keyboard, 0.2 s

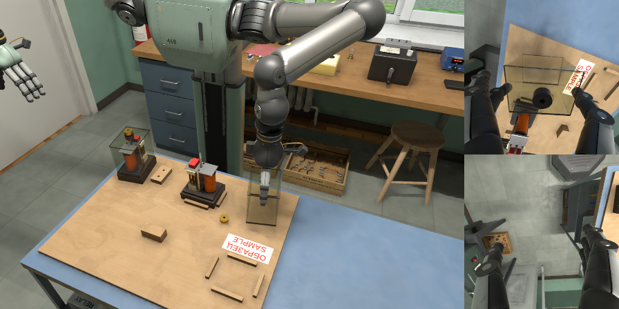R -667 486 900, 0 100 0, 92 0 -38, 126, tips 0 -75 145, 23 74 147, 0 74 147, -23 74 147. L 88 614 618, 0 100 0, -14 0 -99, 102, tips 0 61 146, 23 -86 141, 0 -58 147, -23 -85 142. Base. Camera 755, 0 64 77, 100 0 0

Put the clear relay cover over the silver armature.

L> a6 r35 w2 q3 x15 index 0 1 1 ring 0 3 1
